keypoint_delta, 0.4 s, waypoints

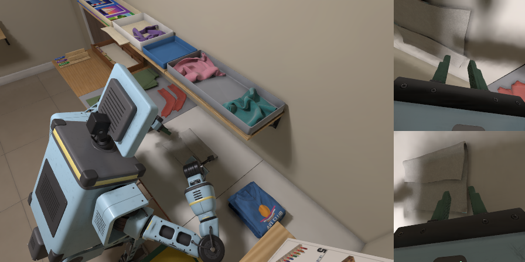R 51 995 635, 18 77 61, 73 31 -61, 36. L -138 995 862, 64 77 7, -47 31 82, 36. Base. Camera 1831, 3 75 66, 100 -3 0

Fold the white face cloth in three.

R503489497489505496452524477 L500488500468524458493505491 B500500500
